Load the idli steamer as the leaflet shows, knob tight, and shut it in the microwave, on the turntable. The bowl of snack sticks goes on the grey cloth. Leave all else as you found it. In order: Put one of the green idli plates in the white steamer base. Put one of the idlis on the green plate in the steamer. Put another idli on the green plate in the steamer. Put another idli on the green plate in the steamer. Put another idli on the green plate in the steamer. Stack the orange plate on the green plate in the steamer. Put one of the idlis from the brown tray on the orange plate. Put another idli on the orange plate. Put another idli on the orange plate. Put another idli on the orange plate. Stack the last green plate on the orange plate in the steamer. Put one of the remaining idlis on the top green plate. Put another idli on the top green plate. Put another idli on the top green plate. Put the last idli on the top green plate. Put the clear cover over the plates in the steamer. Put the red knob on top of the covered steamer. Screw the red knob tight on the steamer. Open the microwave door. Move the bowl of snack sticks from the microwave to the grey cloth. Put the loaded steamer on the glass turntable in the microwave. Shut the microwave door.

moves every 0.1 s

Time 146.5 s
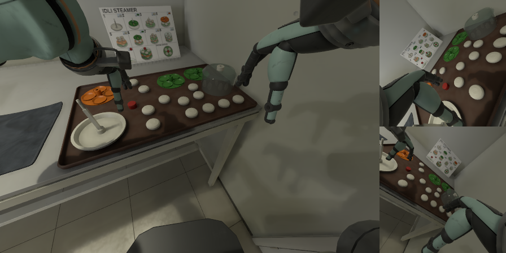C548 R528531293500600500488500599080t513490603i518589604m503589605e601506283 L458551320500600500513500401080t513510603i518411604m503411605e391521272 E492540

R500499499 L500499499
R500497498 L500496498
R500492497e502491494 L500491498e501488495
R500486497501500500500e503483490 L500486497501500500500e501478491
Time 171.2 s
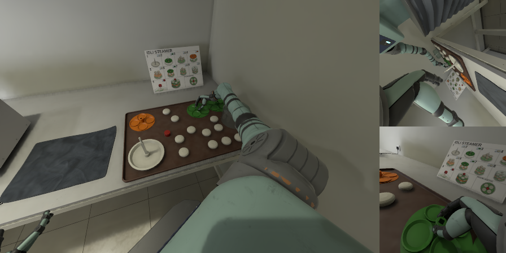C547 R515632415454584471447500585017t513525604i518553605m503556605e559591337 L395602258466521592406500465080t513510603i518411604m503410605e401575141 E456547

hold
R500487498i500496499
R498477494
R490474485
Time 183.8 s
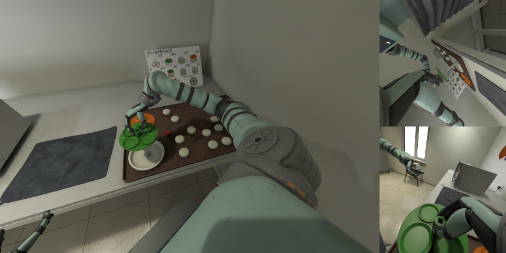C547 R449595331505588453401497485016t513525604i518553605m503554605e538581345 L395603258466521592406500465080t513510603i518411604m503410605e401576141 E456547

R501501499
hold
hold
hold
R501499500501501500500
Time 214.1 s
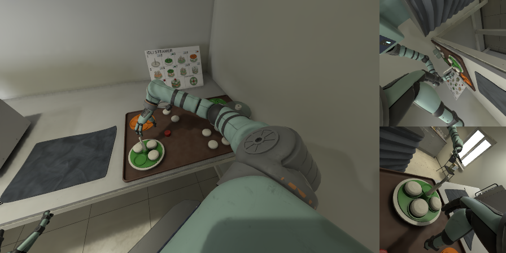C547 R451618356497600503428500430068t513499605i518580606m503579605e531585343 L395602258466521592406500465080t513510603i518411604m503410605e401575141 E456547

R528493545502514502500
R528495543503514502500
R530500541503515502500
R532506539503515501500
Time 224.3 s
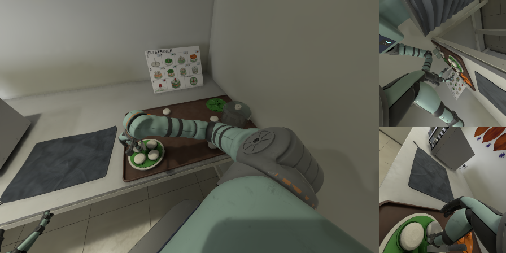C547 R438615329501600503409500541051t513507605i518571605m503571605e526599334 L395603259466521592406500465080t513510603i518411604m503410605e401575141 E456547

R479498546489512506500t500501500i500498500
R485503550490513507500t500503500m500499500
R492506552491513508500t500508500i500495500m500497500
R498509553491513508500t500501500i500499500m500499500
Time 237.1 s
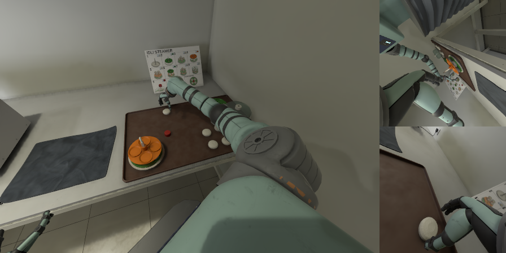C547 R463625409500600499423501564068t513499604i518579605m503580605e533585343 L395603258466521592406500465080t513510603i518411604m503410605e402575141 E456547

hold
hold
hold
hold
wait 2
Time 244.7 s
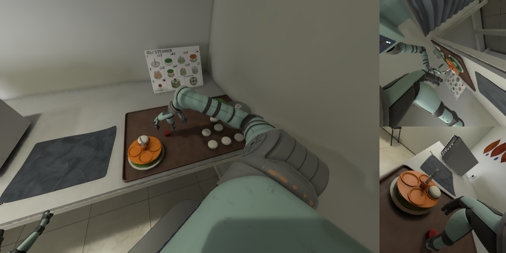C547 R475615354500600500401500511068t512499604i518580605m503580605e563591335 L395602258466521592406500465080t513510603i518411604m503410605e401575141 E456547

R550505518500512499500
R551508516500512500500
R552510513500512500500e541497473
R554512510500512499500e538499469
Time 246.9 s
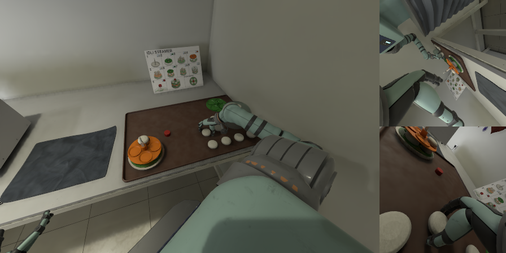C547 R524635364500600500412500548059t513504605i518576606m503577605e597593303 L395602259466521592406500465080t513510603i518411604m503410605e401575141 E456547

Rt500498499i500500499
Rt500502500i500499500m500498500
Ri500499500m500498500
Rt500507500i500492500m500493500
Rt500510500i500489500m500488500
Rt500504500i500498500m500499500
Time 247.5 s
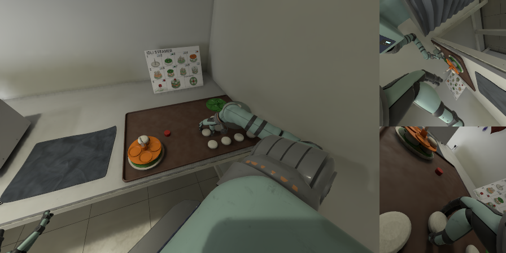C547 R524635364500600500412500548045t513510605i518568605m503568605e597593303 L395602259466521592406500465080t513510603i518411604m503410605e401575141 E456547

Rt500508500i500496500m500499500
Rt501512498i500494499m500499499
hold
Rt501512498i500490499m500495499
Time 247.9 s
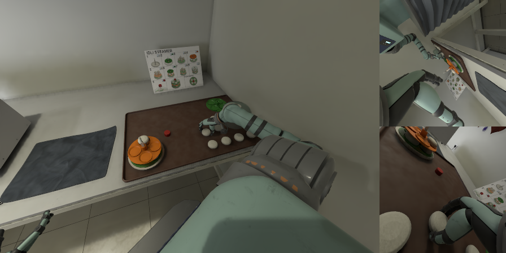C547 R524635364500600500412500548044t513512604i518569605m503569605e597593303 L395602259466521592406500465080t513510603i518411604m503410605e401575141 E456547

Rm500494500
hold
hold
hold
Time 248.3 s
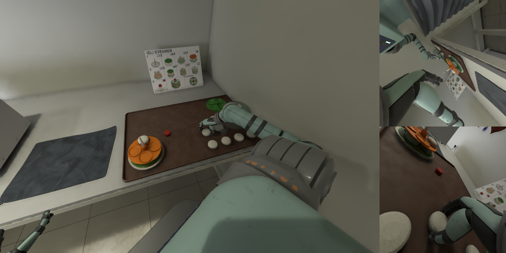C547 R524635364500600500412500548043t513512604i518568605m503568606e597593303 L395602259466521592406500465080t513510603i518411604m503410605e401575141 E456547

R499489498
R495479496500499500500
R484478489499496500500e499493509
R473482480500493500500
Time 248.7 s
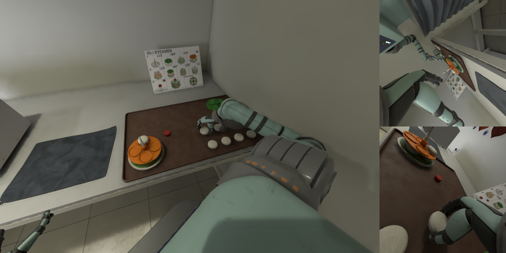C547 R521628362500600500411500546043t513512604i518568605m503568606e598590306 L395602259466521592406500465080t513510603i518411604m503410605e401575141 E456547

R465485474500491500500
R460487472499489500500
R458487472499489500500e482502524
R458487471500489501500e478505523
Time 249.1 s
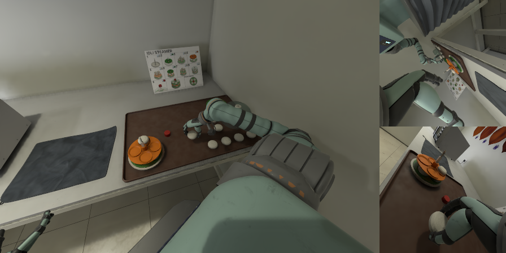C547 R502622348501600500405501530043t513512604i518568605m503568606e592590315 L395603259466521592406500465080t513510603i518411604m503410605e401575141 E456547

R458488470500489501500e474506524
R457490469499489501500e468508525
R457490467499488501500e463509524
R457489467500488500500e459509523
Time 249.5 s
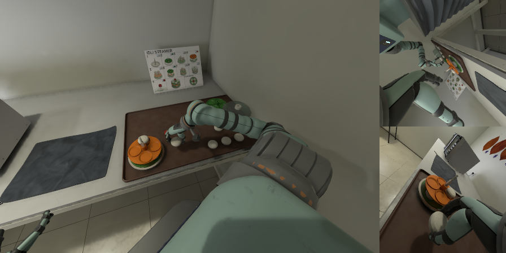C547 R483618334501600501401501513043t513512604i518568605m503568606e578593326 L395602259466521592406500465080t513510603i518411604m503410605e401575141 E456547

R457491471500489500500e454510520
R455493474499489501500e451511517
R454495477499488501500e448510513
R454496480499489501500e447508509
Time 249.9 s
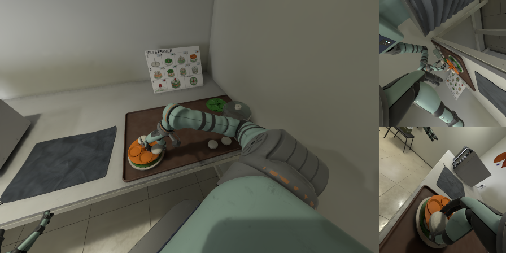C547 R463616323501600500400501496043t513512604i518567605m503568606e557597334 L395603259466521592406500465080t513510603i518411604m503410605e401575141 E456547

R460496484500491501500e454505505
R469496489500492501500
R482497493
R494498497
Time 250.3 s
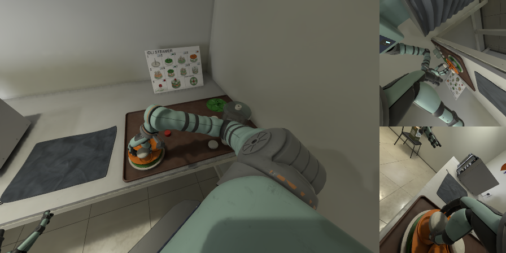C547 R452616319501600500401501488043t513512604i518567605m503568606e542598335 L395603259466521592406500465080t513510603i518411604m503410605e402575141 E456547

R500498499500499501500
hold
hold
hold
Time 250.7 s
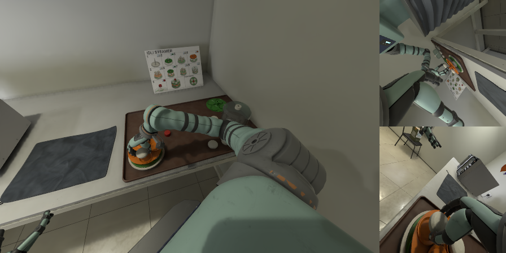C547 R451615319500600500401500487043t513512604i518567605m503568606e541598335 L395603259466521592406500465080t513510603i518411604m503410605e401575141 E456547

R503506499
R505513499
R504512499
R502507499t501509499i499493499m501497499
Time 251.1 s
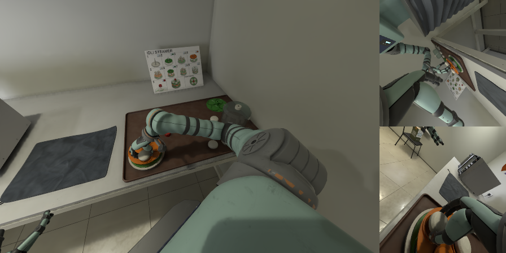C547 R452620319500600500401500487043t513512604i518567605m503568606e543601333 L395603259466521592406500465080t513510603i518411604m503410605e401575141 E456547

R502504500t500503500i500498500m500499500
Rt500499500i500501500m500501500
R501500500t500499500i500502500
Rt500499500i500502500m500502500
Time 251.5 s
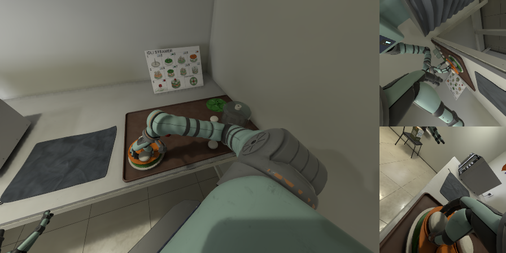C547 R452622319500600500401500487047t513510604i518569605m503569606e544602333 L395603259466521592406500465080t513510603i518411604m503410605e401575141 E456547

Rt500498500i500502500m500503500
Rt500494500i500505500m500506500
Rt500493500i500506500
Rt500495500
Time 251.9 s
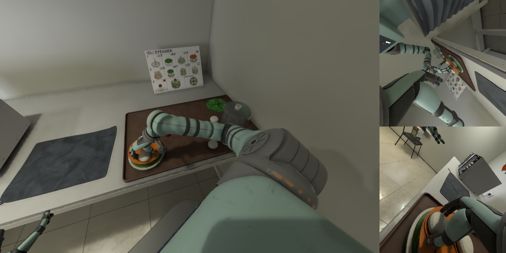C547 R452622319500600500401500487056t513505604i518574605m503574606e543602333 L395603259466521592406500465080t513510603i518411604m503410605e401575141 E456547

Ri499502500
R502498500
hold
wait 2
R501490499
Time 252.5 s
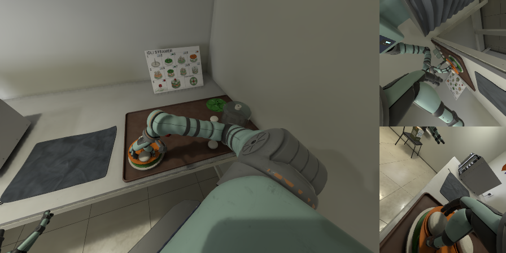C547 R452621319500600500401500487060t513503604i518576605m503575606e544601333 L395603259466521592406500465080t513510603i518411604m503410605e401575141 E456547

R502481500
R510482502500501500500e504492506
R520486505500503500500t500497500i500502500m501503500
R533490510499505500500t500496500i500504500m501504500
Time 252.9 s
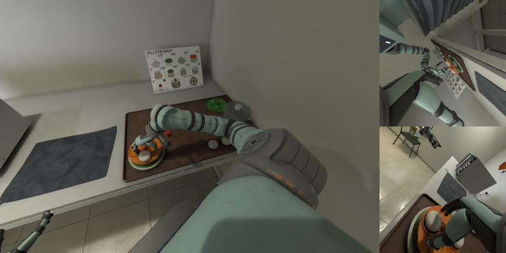C547 R458614321500600500400500490062t513502604i518577605m503577606e547598335 L395603259466521592406500465080t513510603i518411604m503410605e402575141 E456547

R544494515499507500500
R550496516499508500500e553489491
R552498516499508499500e556488485
R552502515500508499500e556486479
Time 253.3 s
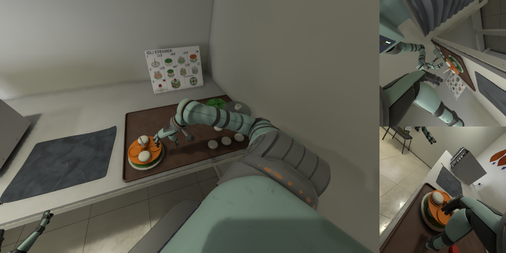C547 R477613327500600499400500501067t513499604i518580605m504579606e569593331 L395603258466521592406500465080t513510603i518411604m503410605e401575141 E456547

R551505514500507499500e554487473
R551508514499507499500e551488467
R551510515499508499500e548491461
R551512515500509499500e540494457
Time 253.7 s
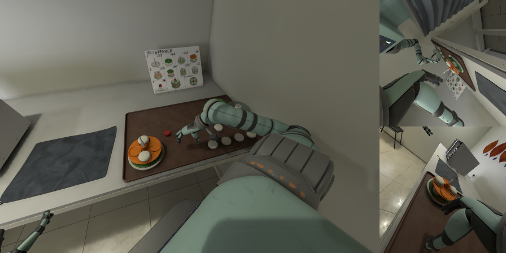C547 R502617334499600498401500514067t513499604i518580605m504579606e592588317 L395603259466521592406500465080t513510603i518411604m503410605e401575141 E456547

R551515515500508499500e533497455
R552515516499508499500e528498455
R552514516499508499500e522497458
R544512513500507499500e515498466
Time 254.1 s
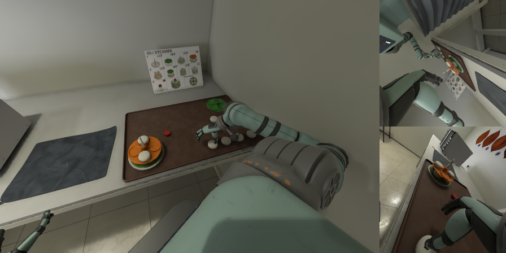C547 R524623341499600496403500525067t513499604i518580605m504579606e604587297 L395603259466521592406500465080t513510603i518411604m503410605e401576142 E456547

R533509510500505499500e509499476
R519505507500503499500
R507502503500502499500
hold
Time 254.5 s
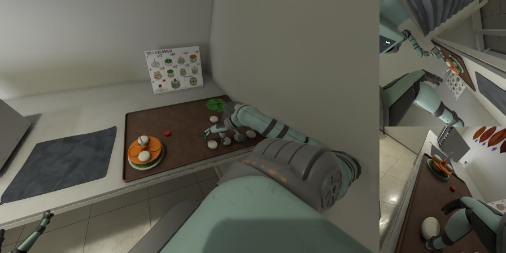C547 R531626343499600496404500529067t513499604i518580605m504579606e606587290 L395603259466521592406500465080t513510603i518411604m503410605e401576142 E456547

hold
hold
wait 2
R499499501
R498499501
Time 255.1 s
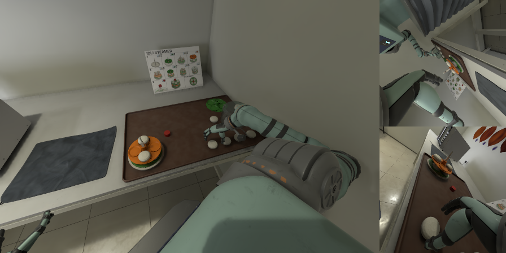C547 R531626343499600496404501529067t513499604i518580605m504579606e606587291 L395603259466521592406500465080t513510603i518411604m503410605e401576142 E456547

hold
hold
hold
R501512500
R501523501501499501500t500503500i500498500m500498500
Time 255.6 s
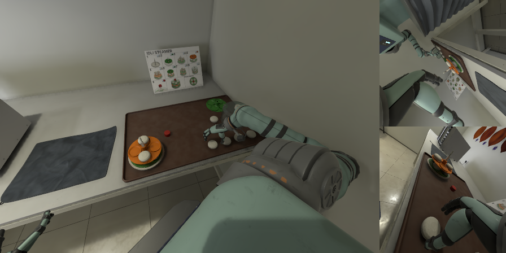C547 R531627343500600497404501529067t513499604i518580605m504579606e606588290 L395603259466521592406500465080t513510603i518411604m503410605e401576141 E456547

R500521502m500500499
R499514501500500500500t500508501i500495501m500498500
R499506500t500501500i500499500m499500500
Rt500505500i500497500m500498500
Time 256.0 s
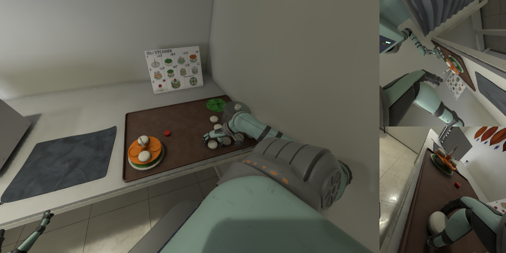C547 R531635344499600497404500529060t513504605i517576606m504578605e604592288 L395603259466521592406500465080t513510603i518411604m503410605e401576141 E456547

R499499500t500498500i500501500
Rt500504500i500495500m500493500
Rt500509500i500490500m500488500
Rm500488500
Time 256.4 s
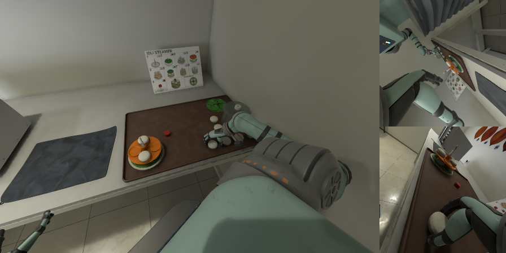C547 R530635344499600497404500529055t513506605i517573606m504574605e604592288 L395603259466521592406500465080t513510603i518411604m503410605e401576141 E456547

Rt500503500i500496500m500495500
Ri500500499m500500499
Rt500506499i500497499m500499499
Rt500512498i500494499m500497499
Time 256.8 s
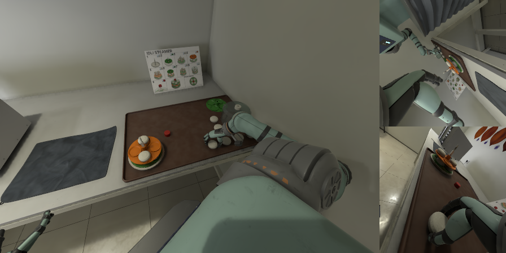C547 R530635344499600497404500529046t513509605i517568605m504568605e604592288 L395603259466521592406500465080t513510603i518411604m503410605e401576141 E456547

Rt500512499i500493500m500496500
Rt501513498i500492499m500494499
Ri500491499
hold
hold
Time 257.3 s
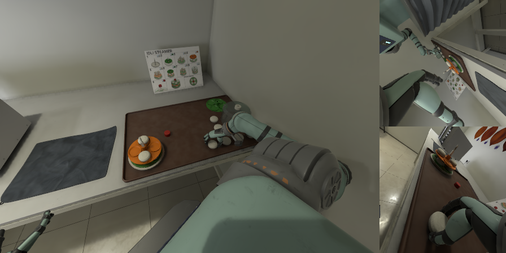C547 R530635344499600497404500529044t513511604i518567605m504567605e604592288 L395603259466521592406500465080t513510603i518411604m503410605e401576141 E456547

R499487501500501500500
R495477501500502500500
R482477502500506500500e498496515
R467480502500511500500e490504523
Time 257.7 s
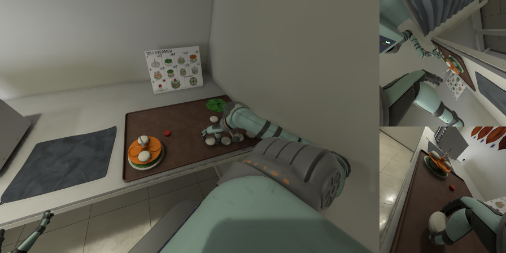C547 R525627344499600497406500535044t513511604i518567605m504567605e604590293 L395603259466521592406500465080t513510603i518411604m503410605e401576142 E456547

R456484503500514500500e482508532
R450487503500516500500e474512538
R448488504500518501500e466515540
R449488503500518501500e459516540
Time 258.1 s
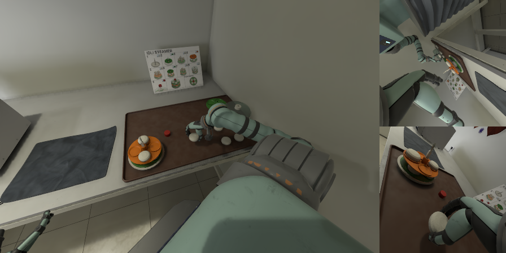C547 R503622346498600497419500558044t513511604i518567605m504567605e593594309 L395603259466521592406500465080t513510603i518411604m503410605e401575141 E456547

R451488499500518500500e453516537
R453490494500518500500e448517532
R452491487500518501500e442519525
R451491483500518501500e433520519
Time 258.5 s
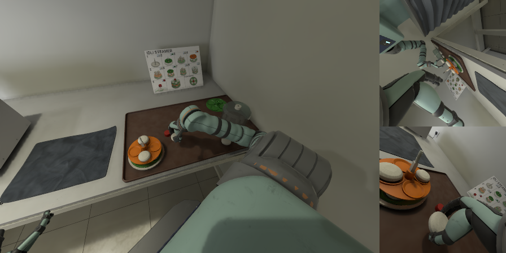C547 R482618342498600498438500578044t513511604i518567605m504567605e570602323 L395603259466521592406500465080t513510603i518411604m503410605e401575141 E456547

R450489483500518501500e427518513
R451489483500517500500e426515504
R460490485501514500500
R471491487501511500500
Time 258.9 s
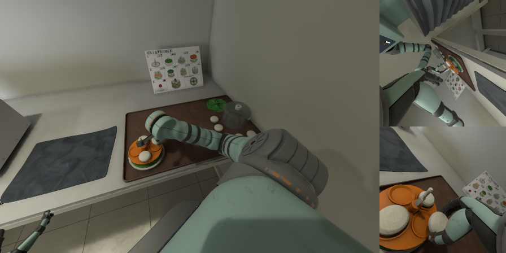C547 R462615336497600499458500591044t513511604i518567605m504567605e540609325 L395603259466521592406500465080t513510603i518411604m503410605e402575141 E456547

R486495491500507501500
R497499496
R502500499
R503499501500500500500
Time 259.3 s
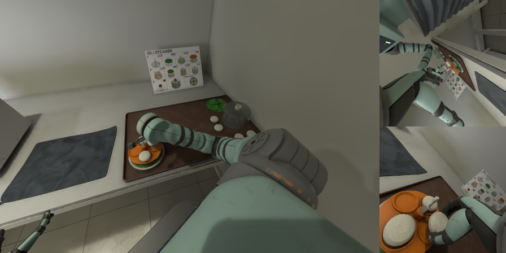C547 R459614334497600499462500592044t513511604i518567605m504567605e532611323 L395603259466521592406500465080t513510603i518411604m503410605e401575141 E456547

hold
R501499500
hold
hold
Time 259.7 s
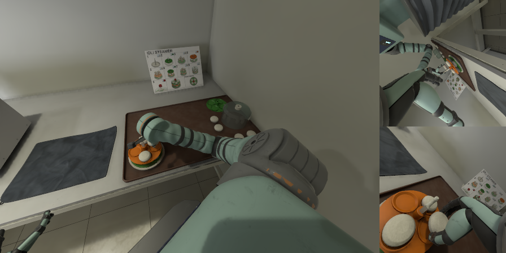C547 R459615334497600499462500592044t513511604i518567605m504567605e532611323 L395603259466521592406500465080t513510603i518411604m503410605e401576141 E456547

hold
R503498499
hold
hold
hold
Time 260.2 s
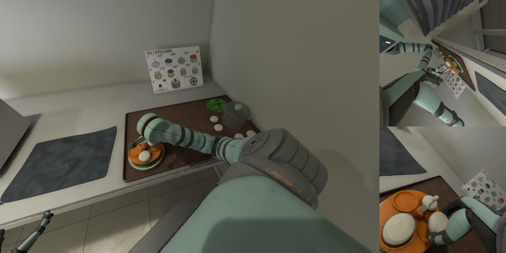C547 R460614334497600499462500592044t513511604i518567605m504567605e532611323 L395603259466521592406500465080t513510603i518411604m503410605e401576141 E456547

R501509500
R501518500
R502515500
R502508500t500510499i500494499m500496499
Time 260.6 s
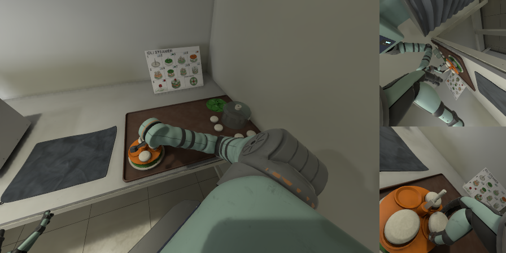C547 R460620334497600499462500592044t513511604i518567605m504567605e536611323 L395603259466521592406500465080t513510603i518411604m503410605e401576141 E456547

R501504500t500503500i500498500m500499500
R501501499t500499500i500501500m500501500
R501500499t500499500i500501500m500501500
Rt500499500i500502500m500502500
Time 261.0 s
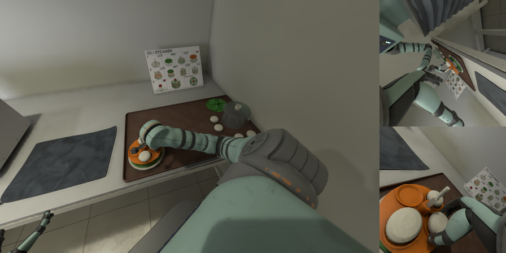C547 R459622334497600499462500592046t513509604i518568605m504568605e537611323 L395603259466521592406500465080t513510603i518411604m503410605e401576141 E456547

Rt500498500i500503500m500503500
Rt500494500i500506500m500506500
Ri500506500
Rm500504500
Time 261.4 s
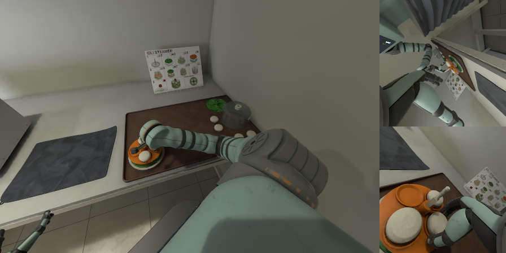C547 R459622334497600499462500592057t513505604i518574605m503574605e537611324 L395603259466521592406500465080t513510603i518411604m503410605e401576141 E456547

hold
hold
hold
R502497500
R502490499
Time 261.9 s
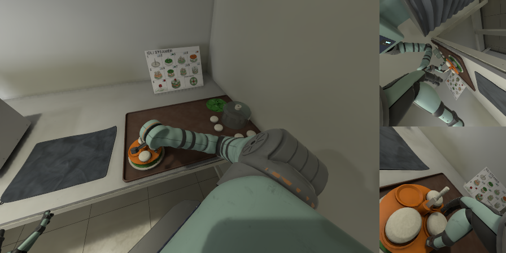C547 R460621334497600499462500592060t513503604i518576605m503575605e537611324 L395603259466521592406500465080t513510603i518411604m503410605e401576141 E456547

R502482499e490501499
R503479501500499500500e491500500
R508480503500498500500t500498500i500502500m500502500e496499501
R520483509500494500500t500496500i500504500m500504500e516494508
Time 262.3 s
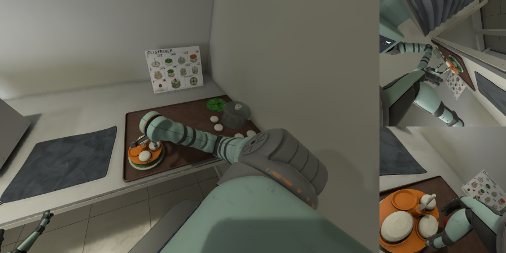C547 R461614334497600499460500592061t513503604i518576605m503576605e534610323 L395603259466521592406500465080t513510603i518411604m503410605e401575141 E456547

R532489515500489499500e538490512
R541494520500486499500e554488508
R546497523500484499500e562488501
R547498522501483500500e560489492
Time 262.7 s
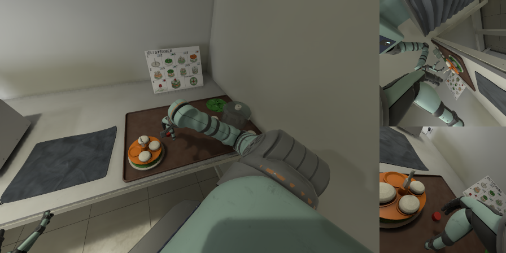C547 R480611344498600498440500580067t513499604i518579605m503579605e555606326 L395603258466521592406500465080t513510603i518411604m503410605e401575141 E456547

R545498521501483500500e556491485
R545498518501483499500e549492480
R546499514501483499500e544493475
R547502508501483499500e540495470
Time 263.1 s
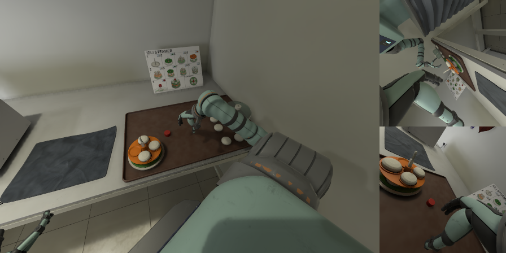C547 R500611351499600499421500561067t513499604i518579605m503579605e578602317 L395603259466521592406500465080t513510603i518411604m503410605e401575141 E456547

R549504503501484499500e535497466
R550505499501484499500e531498464
R549506496500483499500e526497466
R549506496500483499500e522495469
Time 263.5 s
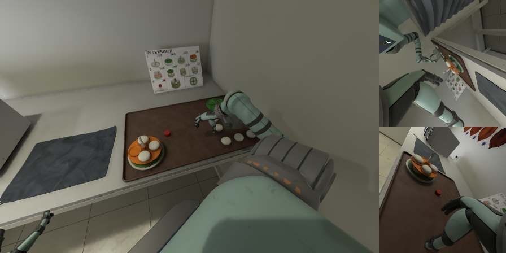C547 R522613350499600500408499539068t513499604i518579605m503579605e592601302 L395602259466521592406500465080t513510603i518411604m503410605e401575141 E456547

R548505497500483499500e519493473
R546506498500483498500e516492478
R544507499500483498500e513492483
R539511498500484499500
